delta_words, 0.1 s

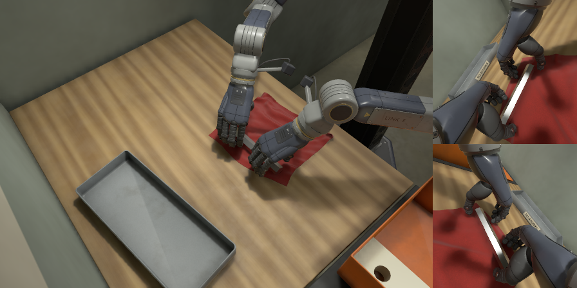R 33 724 555, 0 100 1, -32 1 -95, 55, tips 15 12 124, 21 82 126, 4 82 125, -13 82 121, -28 84 109. L 106 725 466, 1 100 0, 99 -2 14, 55, tips 15 -12 124, 21 -82 126, 4 -82 125, -12 -82 121, -27 -85 109. Base. Camera 1574, -4 81 58, 100 5 0

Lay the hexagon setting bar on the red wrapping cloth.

R down 2 close 10t500509500i500492500m500491500r500492500l500492500 L down 2 close 10t500491500i500508500m500508500r500508500l500507500
